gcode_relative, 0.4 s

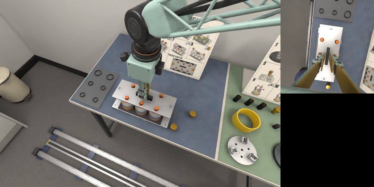R 830 -347 119, 0 1 -100, 0 -100 -1, 21. Base. Camera 713 -27 680, 20 -47 -86, -92 -39 0

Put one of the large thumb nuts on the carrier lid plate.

G91 G1 X0.0 Y0.1 Z20.7 A-0.1 B-0.2 C0.0 S20.6
